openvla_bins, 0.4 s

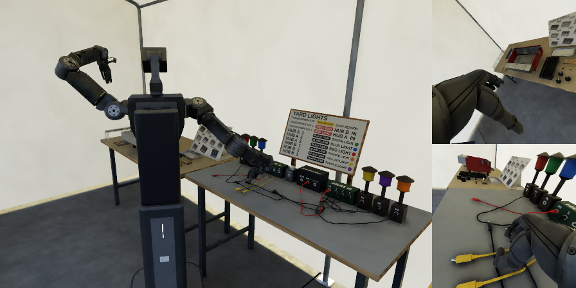R 191 219 1752, -50 84 22, -4 -28 96, 16, tips 14 20 91, 14 59 92, 5 37 62, -9 34 55, -18 33 50. L -674 -390 1818, 0 96 28, 17 28 -95, 81, tips 13 10 103, 18 -89 104, 3 -90 105, -11 -90 102, -24 -88 86. Base. Camera 1570, 0 -96 -28

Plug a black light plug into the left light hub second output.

135 127 135 128 174 142 51 128 128 128 128 128 128 128 128 128 128 128 128 128 128 128 128 128 128 128 128 128 255 128 128 128 128 128 128 128 128 128 128 128 128 128 128 128 128 128 128
